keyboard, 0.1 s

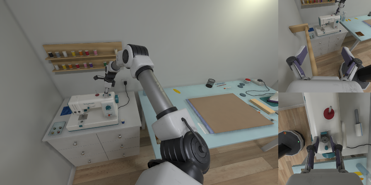R -261 530 646, -34 94 -2, -6 0 100, 35. L -579 343 -115, 15 35 93, 98 4 -17, 96. Camera 844, 0 63 78, 100 0 0

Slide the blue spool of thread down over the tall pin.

R> r7 s1 q1
